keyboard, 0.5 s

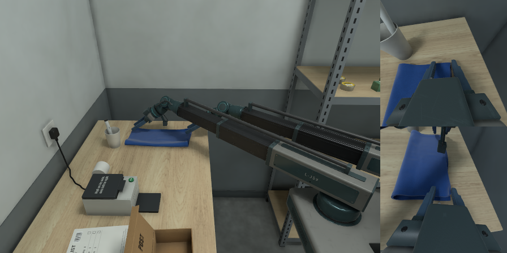R -7 734 1158, -77 63 15, 19 0 98, 40. L -300 732 1184, -79 61 4, 6 1 100, 40. Camera 766, 0 53 85, 100 0 0

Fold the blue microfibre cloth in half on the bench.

R> r45 L> r46
